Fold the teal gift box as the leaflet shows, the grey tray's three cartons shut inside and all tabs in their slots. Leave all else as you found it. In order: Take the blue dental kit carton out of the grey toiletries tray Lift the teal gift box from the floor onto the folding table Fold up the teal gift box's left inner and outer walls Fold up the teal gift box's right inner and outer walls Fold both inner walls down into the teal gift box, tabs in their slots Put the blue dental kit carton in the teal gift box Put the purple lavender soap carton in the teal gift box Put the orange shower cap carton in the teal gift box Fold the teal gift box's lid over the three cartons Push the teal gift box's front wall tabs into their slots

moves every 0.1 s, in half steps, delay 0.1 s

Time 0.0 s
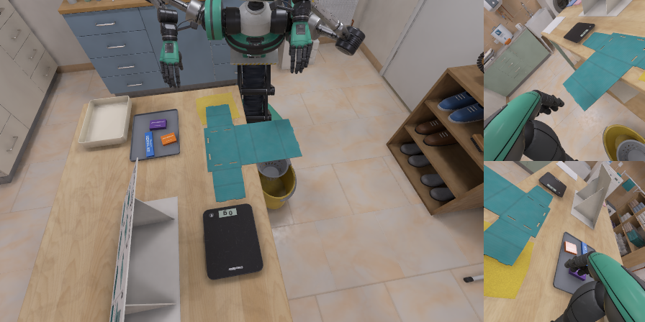C557 R430656461501600500499500400096t515488623i521606624m504606625r487607622l472604602e393614562 L549640460500600500500500600096t515512623i521394624m504394625r487393622l472396602e617642499

hold
R500498500500484500500
R500500500500460500500
R498500501500434500500
R498500501500414500500
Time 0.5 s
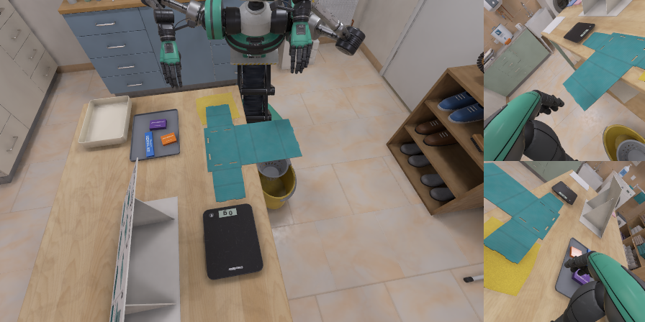C557 R430656461500600500526500404096t515488623i521606624m504606625r487607622l472604602e389623561 L549641460500600500500500600096t515512623i521394624m504394625r487393622l472396602e617642499

R500500500500414500500e478576453
R500502500500428500500e490548453
R500500500500448500500
R501498502500474500500 L501498502
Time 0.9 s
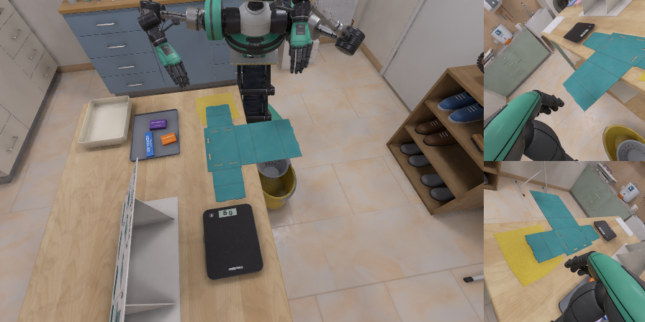C557 R430656461501600500573499432096t515488623i521606624m504606625r487607622l472604602e387634552 L549641460500600500500500600096t515512623i521394624m504394625r487393622l472396602e617642499

R501498502500492500500
hold
hold
hold
R500500500e503484505
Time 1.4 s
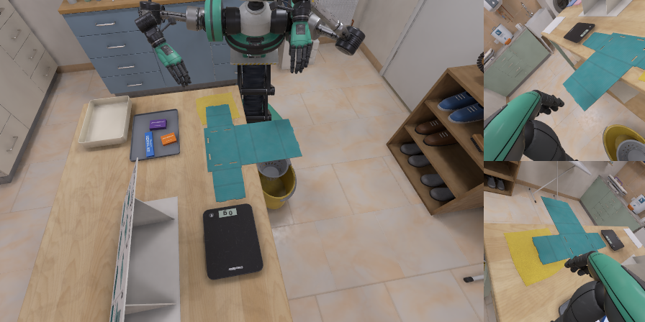C557 R430656461501600500574499433096t515488623i521606624m504606625r487607622l472604602e387633551 L549640460500600500500500600096t515512623i521394624m504394625r487393622l472396602e617642499

Re506470511
R497500504500504500500e505476513 L499502498498500501500t500497501i500503501m500503500r500503500l500502501
R488498511500518500500e499500523 L492510493491504500500t500492501i500508501m500509500r500509500l500506503e509500509
R479498516500532500500 L482518485483508502500t500488501i500511501m500512500r500512500l500508504e517506514
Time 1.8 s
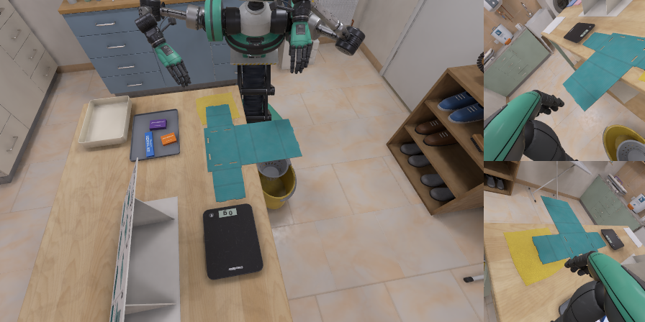C557 R429657461501600500572500431096t515488623i521606624m504606625r487607622l472604602e387630555 L548641460500600499501501600096t515510624i521396625m504396625r488395622l472397603e617642499

R478496521500538500500 L475524480475510505500t500488500i500512500m500512500r500512500
R477498524500540500500 L475530475469510506500t500489500i500511500m500512500r500512500l501505502
R478496521500540500500 L473534472467512507500t500488500i500511500m500512500r500512500l501507503
R478498521500538500500 L470536471467512507500t500487500i500511500m500512500r500512500l500512503
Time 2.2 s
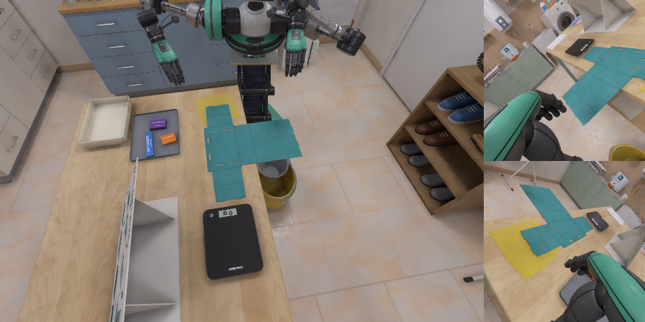C557 R424656466501600500550499413096t515488623i521606624m504606625r487607622l472604602e391621567 L543646454496598480508520598068t515495624i521412626m504412625r488411622l472405607e621648502

R477498520500538500500 L470536471466512505500t500488500i500511500m500512500r500512500l500515502
R477498520500538500500 L471534473466512505500t500494500i500507500m500507500r500505500l500510500
R477498520501538502500 L471534473467514507500t500493499i500504499m500502499r500505500l500507499
R475496521501538502500 L471532473465514508500t500501500i500503500m500502500l500500499
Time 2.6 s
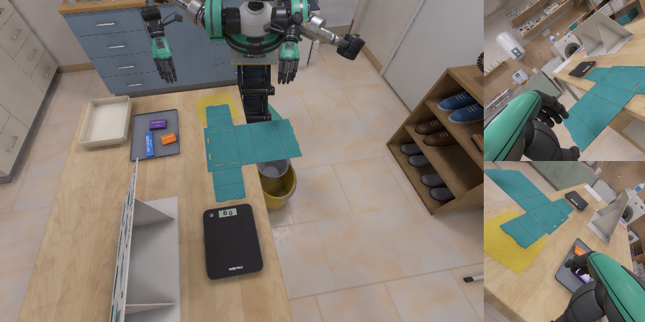C557 R419656470501600500524499403096t515488623i521606624m504606625r487607622l472604602e397614577 L536653447490590458515543589043t515483624i521424626m504424625r488423622l473421609e624655506

R474496519500538500500e537458534 L473534472464512506500t500497500i500503500m500503500r500503500l500503500
R475496521500538500500e535462531 L473538472466512505500t500493499i500504500m500502500
R476496522500540500500e523482526 L473540476467512507500t501479496i500511498m500505499r500501500
R476496522500540500500e509504520 L474542482466508509500t500498500i500502500m500501500
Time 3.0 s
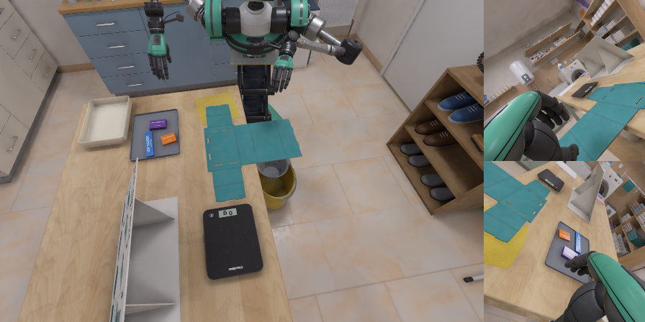C557 R414655475501600500495500400096t515488623i521606624m504606625r487607622l472604602e403607584 L530660440481577439521564574034t515476624i521428625m504427625r488426622l472424609e625663510

R477498520501538502500e499514514 L480542488466506512500t500506501i500497500
R476498518501538502500e494516510 L487540493466504512500i500494501
R478496519500538500500e493518508 L491540496466502512500
R478496521500538500500e499510507 L492542498466502512500
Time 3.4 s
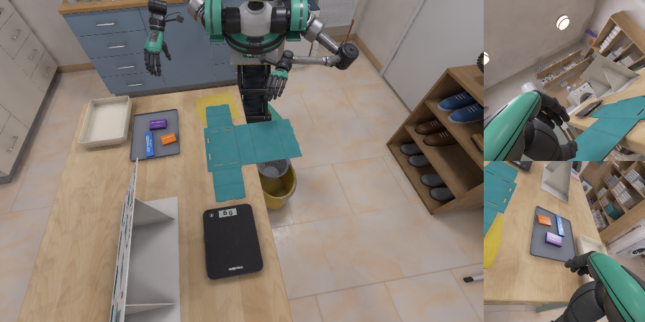C557 R408655479501600499466500406096t515488623i521606624m504606625r487607622l472604602e403611587 L526668438473558423518582555035t515478624i521428625m504428625r488427622l472425609e624674516

R477498520501538502500e497508504 L490542499466502512500
R477498520501538502500e501500502 L490542499466502512500
R477496520500538500500e503498501 L491542496467502514500
R475496521502540499500e497504499 L491542496467502514500
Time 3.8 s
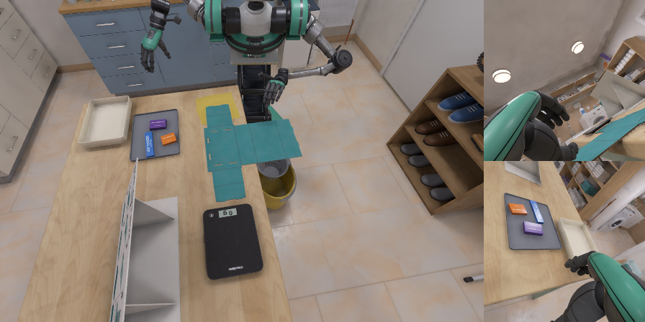C557 R403654484500600499438499421096t515488623i521606624m504606625r487607622l472604602e403611588 L523677437467531411510595530036t515478624i521427625m504428625r488427622l472425609e621685520

R475498521502540499500e500500496 L492542498466502512500
R474498519501538502500e504490495 L490542499466502512500
R475498521501538502500e496500493 L490540499466502512500
R477498520500538500500e492502490 L490538499467504511500
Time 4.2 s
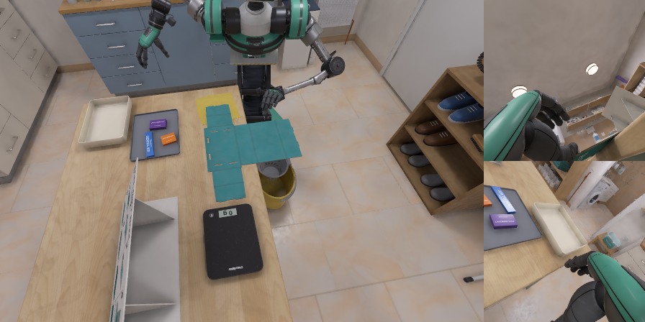C557 R398654488500600499418499443096t515488623i521606624m504606625r487607622l472604602e403611587 L521686436464505407501600505036t515478624i521427625m504428625r488427622l472425609e614693520

R477498520500538500500e500492491 L491532496474504510500
R478496519502534499500 L493524495479502507500
R489496513503522501500 L495514498489500504500
R496498505501508502500
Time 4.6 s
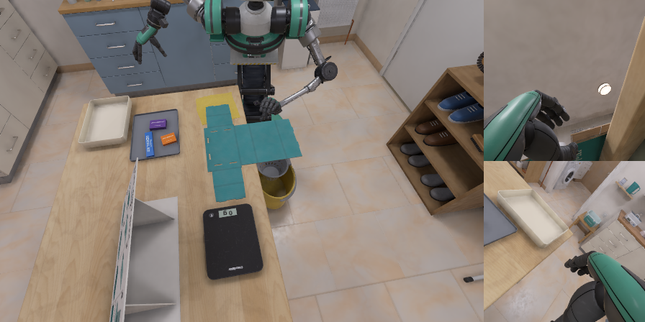C557 R394653492500600499407500462096t515488623i521606624m504606625r487607622l472604602e403609586 L519691436462489408496599490036t515478624i521427625m504428625r488427622l472425609e607696517

hold
L501498502500500500500
L500500496
L494500481
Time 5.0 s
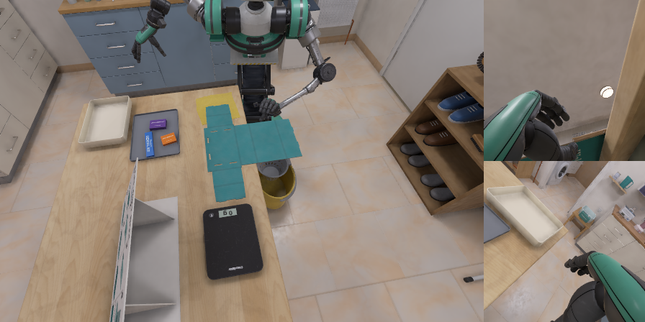C557 R393653492500600499407499464096t515488623i521606624m504606625r487607622l472604602e403609586 L519691436462488408495599489036t515478624i521427625m504428625r488427622l472425609e607696517

L488500466
L481500453
L479500445
L481502449
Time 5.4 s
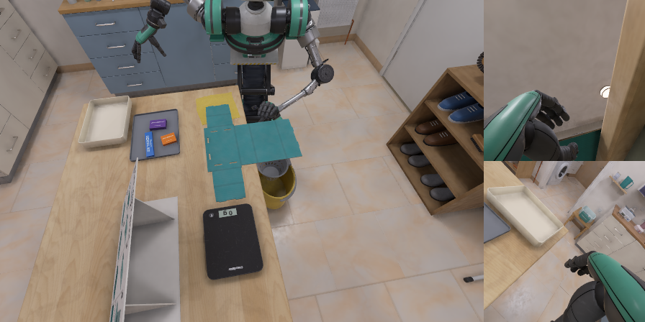C557 R393653492500600499407499464096t515488623i521606624m504606625r487607622l472604602e403609586 L516691428462488408495599489036t515478624i521427625m504428625r488427622l472425609e600697512

L487502459
L489500472
L492498482
L495500491
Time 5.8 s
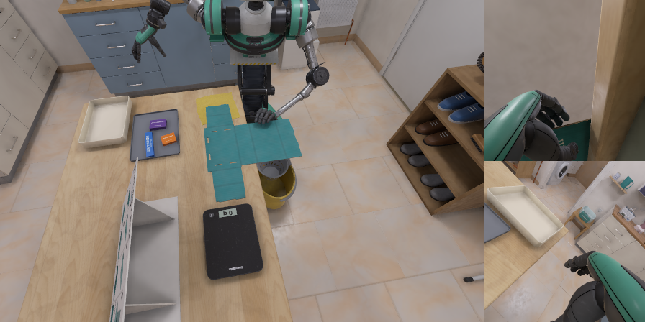C557 R393653492500600499407499464096t515488623i521606624m504606625r487607622l472604602e403609586 L513691420462488408495599489036t515478624i521427625m504428625r488427622l472425609e595697508

hold
hold
Lt500499500i500501500m500501500
Lt501488501i501506501m499506501
Lt502482499i501513497m500513496
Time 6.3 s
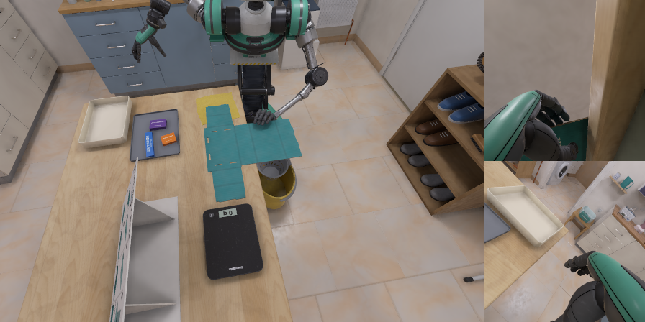C557 R393653492500600499407499464096t515488623i521606624m504606625r487607622l472604602e403609586 L513691419462488408495599489031t515476624i521429626m504429625r488427622l472425609e595697508

Lt502480497i500513497m500513495
Lt503479495i499513496m501512495
Li499512495m501511494
Lt502483494i499512494m501511493
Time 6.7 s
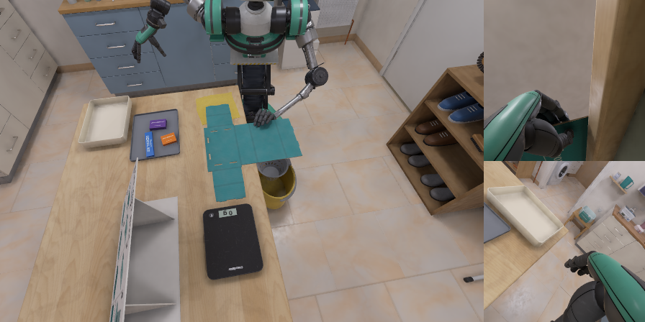C557 R393653492500600499407499464096t515488623i521606624m504606625r487607622l472604602e403609586 L513691419462488408495599489000t518457623i521443622m504443621r488427622l472425609e595697508

L500498500t503476489i499512495m500511493
Lt502474487
Li500512495m500508496
Li500514494
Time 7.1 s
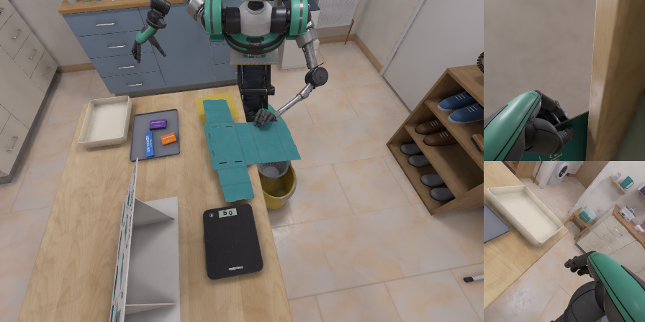C557 R393653492500600499407499464096t515488623i521606624m504606625r487607622l472604602e403609586 L513691419462489408495599489000t518455623i521442623m503446619r488427622l472425609e595697508

hold
hold
L500490500
L500482500
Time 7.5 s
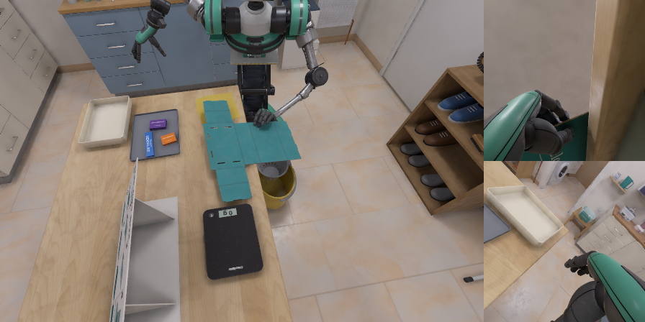C557 R393653492500600499407499464096t515488623i521606624m504606625r487607622l472604602e403609586 L513691419462489408496599490000t519455623i522442623m503445619r488427622l472425609e595696508

L500474500
L500470500
L498468501
L498470501
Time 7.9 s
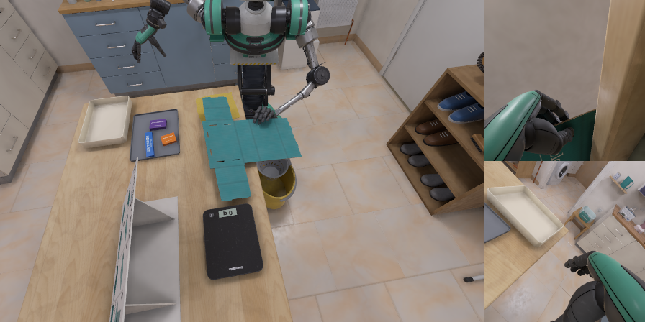C557 R393653492500600499407499464096t515488623i521606624m504606625r487607622l472604602e403609586 L513685419462489408496599490000t519455623i522442623m503445619r488427622l472425609e597695508

L501474502
L501478502
hold
L500494500498500501500
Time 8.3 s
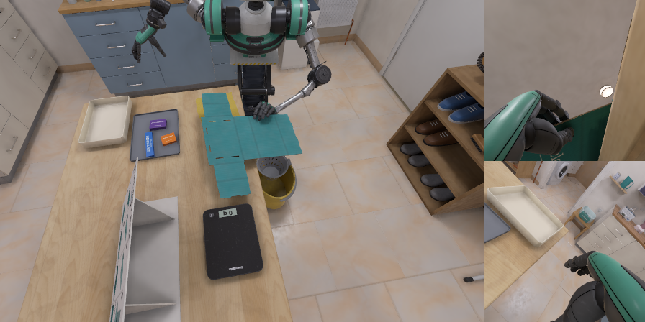C557 R393653492500600499407499464096t515488623i521606624m504606625r487607622l472604602e403609586 L513680419462489408496599490000t519455623i522442623m503445619r488427622l472425609e598694508

hold
hold
R501498502
R502492504 L501492502
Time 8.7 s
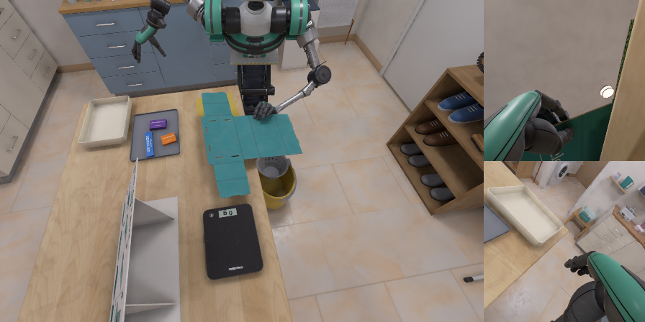C557 R393653492500600499407499464096t515488623i521606624m504606625r487607622l472604602e403609586 L513680419462488408495599489000t519455623i522442623m503445619r488427622l472425609e598694508

R502480504e495486503 L501478502e497482506
R499466503497500499500e488472502 L501462502e492464511
R500454504e485460502 L499450503497500499500e489450513
R500450504e485458497 L499448503e489452513
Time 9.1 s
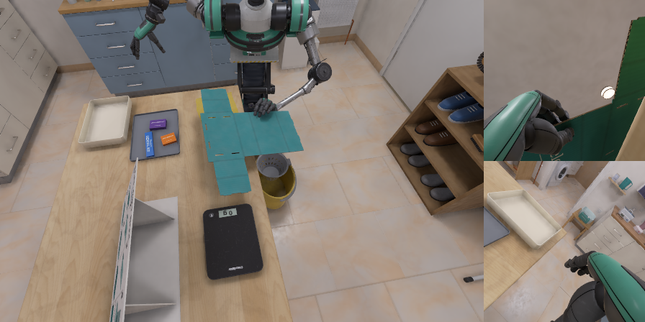C557 R394646493500600498407499464096t515488623i521606624m504606625r487607622l472604602e401604587 L513673419462487408496599488000t519455623i522442623m503445619r488427622l472425609e597688509

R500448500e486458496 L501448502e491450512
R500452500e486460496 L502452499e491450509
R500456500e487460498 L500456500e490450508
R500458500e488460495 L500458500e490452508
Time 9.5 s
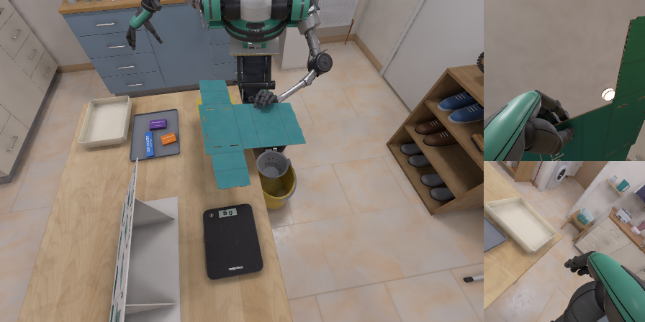C557 R394634493500600498407499464096t515488623i521606624m504606625r487607622l472604602e398596586 L513661419462487408496599488000t519455623i522442623m503445619r488427622l472425609e595677512

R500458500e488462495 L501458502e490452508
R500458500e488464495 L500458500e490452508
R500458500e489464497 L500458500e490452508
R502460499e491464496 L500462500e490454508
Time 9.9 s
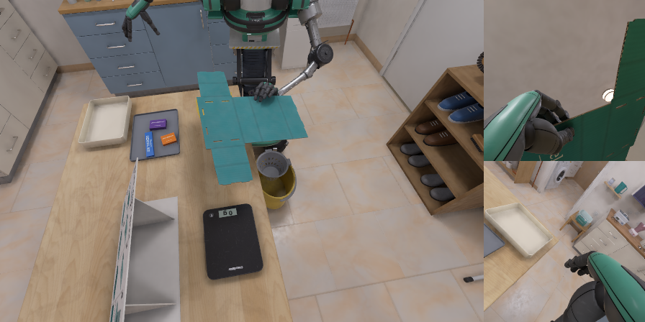C557 R394626493500600498407499464096t515488623i521606624m504606625r487607622l472604602e396588585 L513653419462487408496599488000t520455623i523442623m504446619r488427622l472425609e593667513

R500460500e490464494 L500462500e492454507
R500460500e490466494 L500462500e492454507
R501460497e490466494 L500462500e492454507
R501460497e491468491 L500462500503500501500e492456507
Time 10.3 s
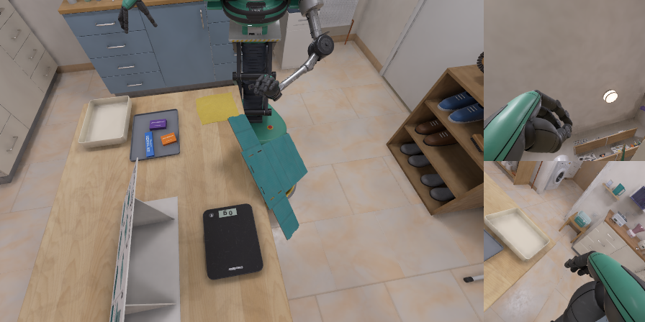C557 R394618493500600498407499464096t515488623i521606624m504606625r487607622l472604602e394580584 L513645419462487408496599488000t518449620i523442623m504453615r488427622l472425609e591657515

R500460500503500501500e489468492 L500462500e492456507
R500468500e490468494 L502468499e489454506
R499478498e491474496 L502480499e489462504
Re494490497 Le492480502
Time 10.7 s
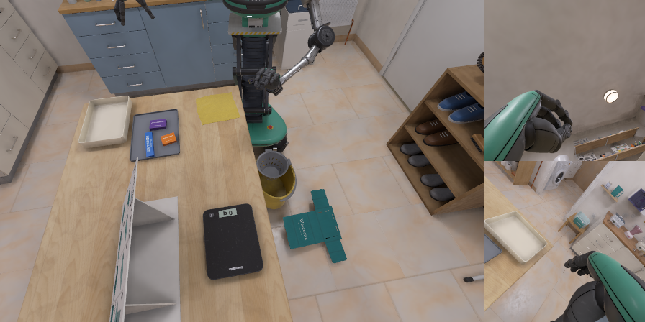C557 R393611492500600499407499464096t515488623i521606624m504606625r487607622l472604602e392574583 L513638419462488408495599489000t518448620i523441623m504453615r488427622l472425609e589647516

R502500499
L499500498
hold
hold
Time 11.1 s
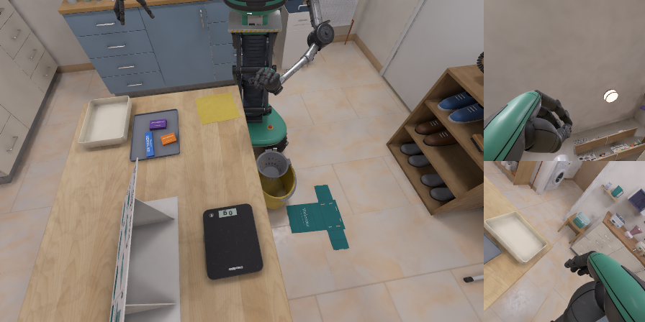C557 R394611492500600500407500464096t515488623i521606624m504606625r487607622l472604602e391574582 L513638419462488408495599489000t518448620i523441623m504453615r488427622l472425609e589647516

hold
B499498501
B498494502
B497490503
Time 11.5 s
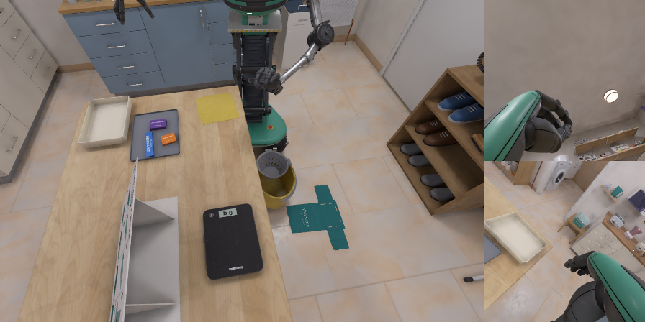C557 R393611492500600500407499463096t515488623i521606624m504606625r487607622l472604602e390574582 L513638419463488408495599489000t518448620i523441623m504453615r488427622l472425609e588647516

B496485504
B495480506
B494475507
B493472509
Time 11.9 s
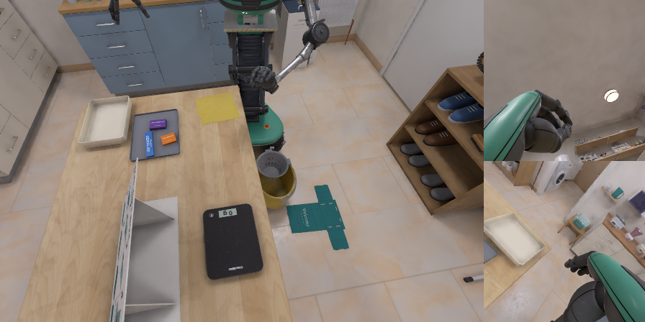C557 R386611492500600499408499462096t515488623i521606624m504606625r487607622l472604602e382574582 L507638421464488407495599489000t518448620i523441623m504453615r488427622l472425609e581647520

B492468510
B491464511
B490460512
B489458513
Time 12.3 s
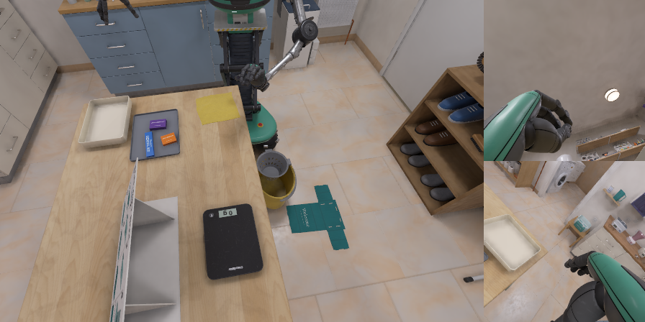C557 R374611492500600499409499459096t515488623i521606624m504606625r487607622l472604602e367574582 L497638425467488406496599489000t518448620i523441623m504453615r488427622l472425609e568647526

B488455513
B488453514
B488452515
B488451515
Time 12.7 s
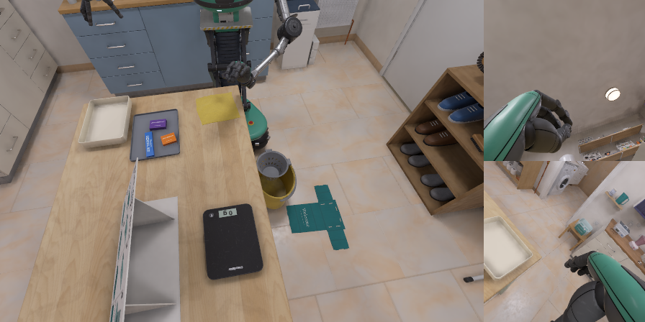C557 R358611491500600499411500455096t515488623i521606624m504606625r487607622l472604602e347574581 L483638430471488405496599489000t518448620i523441623m504453615r488427622l472425609e550647533

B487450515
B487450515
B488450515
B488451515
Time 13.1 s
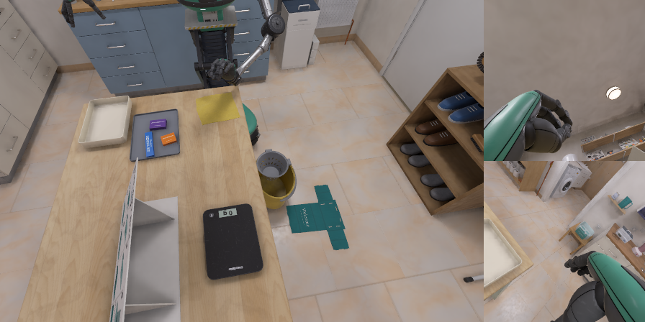C557 R340611490500600499413500451096t515488623i521606624m504606625r487607622l472604602e326574579 L468638434475488404497599488000t518448620i523441623m504453615r488427622l472425609e530647540

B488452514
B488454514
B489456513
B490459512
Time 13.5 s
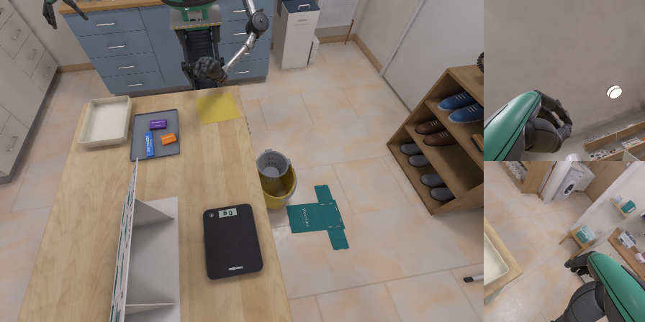C557 R324611487500600499415500448096t515488623i521606624m504606625r487607622l472604602e306574576 L454638437479488403497599488000t518448620i523441623m504453615r488427622l472425609e512647546

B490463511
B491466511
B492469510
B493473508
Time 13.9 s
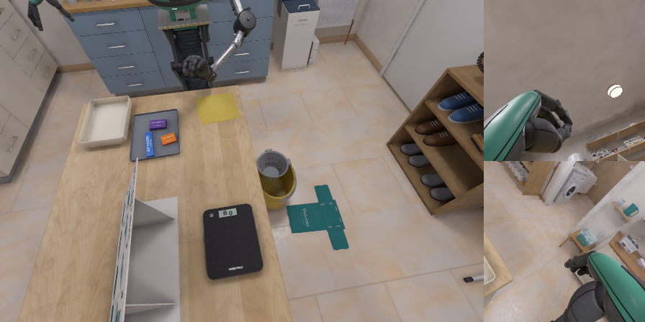C557 R310611485500600499417500445096t515488623i521606624m504606625r487607622l472604602e291574573 L442638439483488402498599488000t518448620i523441623m504453615r488427622l472425609e498647549

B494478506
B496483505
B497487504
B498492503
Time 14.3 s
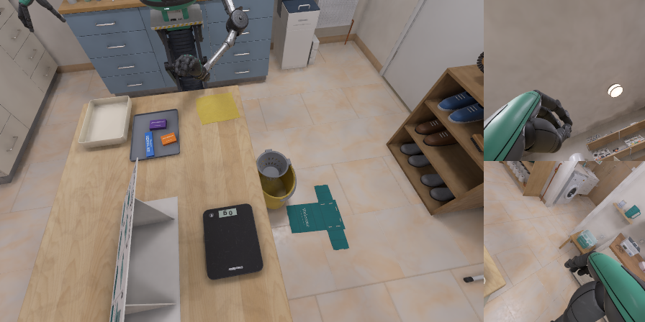C557 R305611484500600499417500444096t515488623i521606624m504606625r487607622l472604602e283574571 L438638440484488402498599488000t518448620i523441623m504453615r488427622l472425609e490647551

hold
hold
hold
L517498514508498502500t497520504i498494502m499486508r500508500l500508500
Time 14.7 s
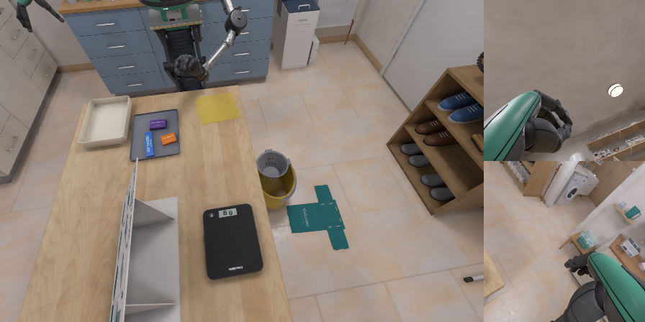C557 R305611484500600499418500443096t515488623i521606624m504606625r487607622l472604602e282574571 L438638440484488402498599488000t518448620i523441623m504453615r488427622l472425609e490647551

L531496527518494504500t497526504i498489502m499480509r500502500l500502500
L543496536526492506500t497531504i499484502m500479508r500495500l500495500
L551494543531490506500t499526501i499482501m501482503r500486500l500488500
L556494547533490507500t500522500i500482500m501483501r500484500l500484500
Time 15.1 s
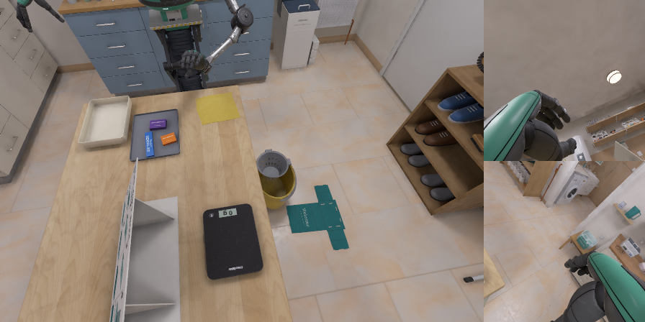C557 R305611484500600499418500443096t515488623i521606624m504606625r487607622l472604602e282574571 L446638446490506401494600506038t515480625i521425626m504429625r488424622l472422609e501648562

L558492548533490507500t500520500i500482500m500480501r500483500l500484498
L557494546533490507500t500519500i500482500m500478500r500484500l500485496
L555494545533490507500t500516500i500483499m500479500r500484500l501490496e551470552
L556496544533490507500t500513498i500488498m500484499r500486499l500492496
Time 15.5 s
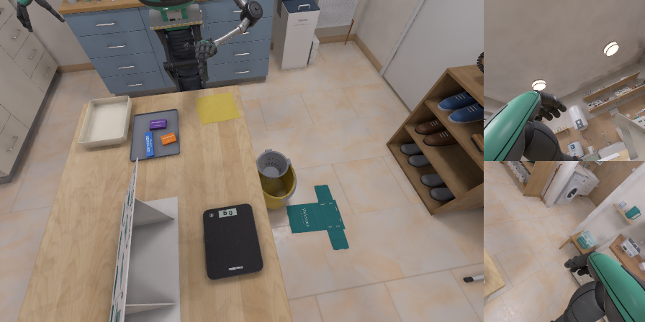C557 R305611484500600499418500443096t515488623i521606624m504606625r487607622l472604602e282574571 L459638456496530405488595530088t515505625i521401626m504402626r487402622l472402606e512645576

L558494543535488506500i500494499l500493496
L558496543535488506500
L556496544533490507500i500499500m500499500r500499500
L557498542533490507500
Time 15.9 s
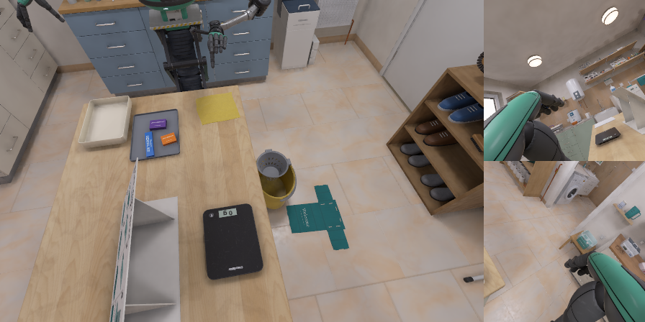C557 R305611484500600499418500443096t515488623i521606624m504606625r487607622l472604602e282574571 L472638466502553415481584551096t515512623i521394624m504394625r487393621l473398604e522634585

L556498540536490508500
L557498542536488508500
L559496545535488506500
L559498545535490506500
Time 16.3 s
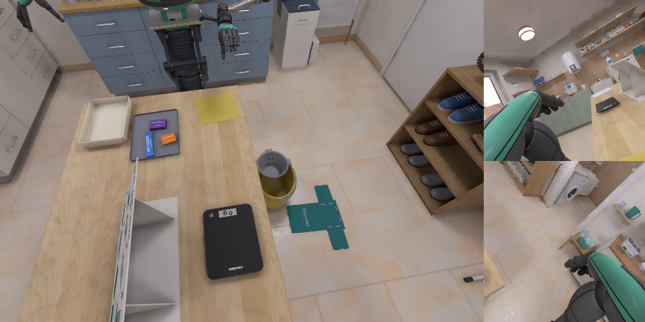C557 R305611484500600499418500443096t515488623i521606624m504606625r487607622l472604602e282574571 L484638476505573432472567569096t515512623i521394624m504394625r487393621l473398603e529620593

L558496543535490506500
L557498546536490508500
L557498546536488508500
L559496545536488508500
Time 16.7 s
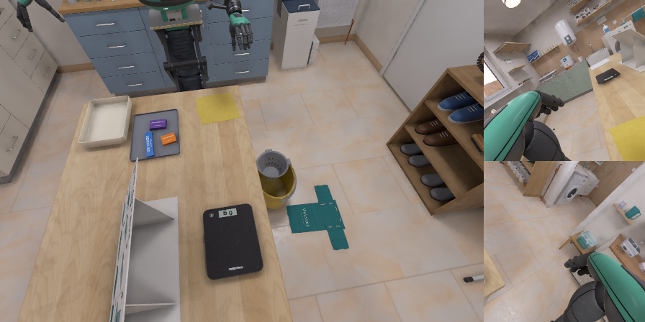C557 R305611484500600499418500443096t515488623i521606624m504606625r487607622l472604602e282574571 L497639486505588453464546581096t515512623i521394624m504394625r487393621l473397603e532606602

L561496544535490506500
L560496542533490507500
L559498541534488508500
L558498539536490508500
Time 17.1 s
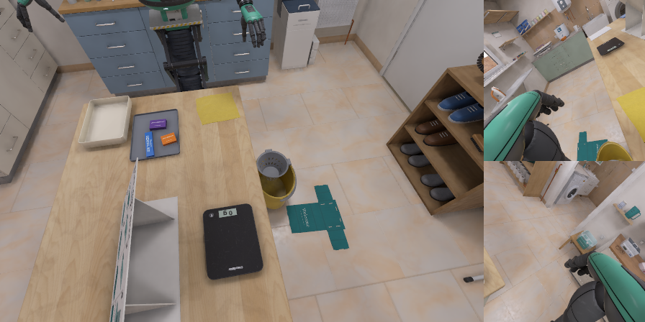C557 R305611484500600499418500443096t515488623i521606624m504606625r487607622l472604602e282574571 L511638497503598480454519587096t515512623i521394624m504394625r487393621l473397603e531598608

L555500538535490506500
L548500533528492505500
L539500529523494504500
L523500517513496502500
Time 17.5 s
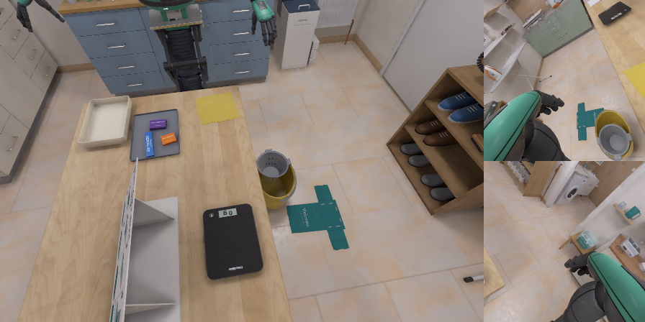C557 R305611484500600499418500443096t515488623i521606624m504606625r487607622l472604602e282574571 L520639504500600498450502586096t515512623i521394624m504394625r487393621l473397603e531596610

L507500505505498502500
hold
hold
hold
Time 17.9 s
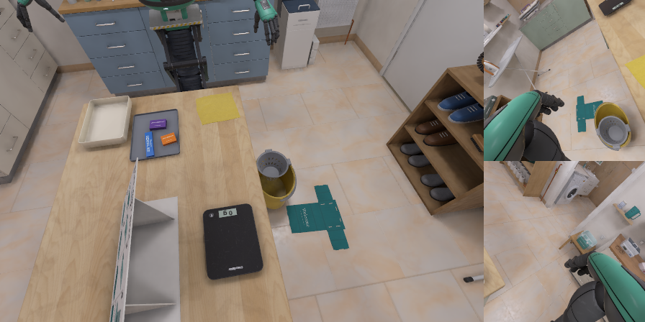C557 R305611484500600499418500443096t515488623i521606624m504606625r487607622l472604602e282574571 L521639505499600500449499586096t515512623i521394624m504394625r487393621l472397603e531596609

hold
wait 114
Re491528489
Re484552479
Re486558474
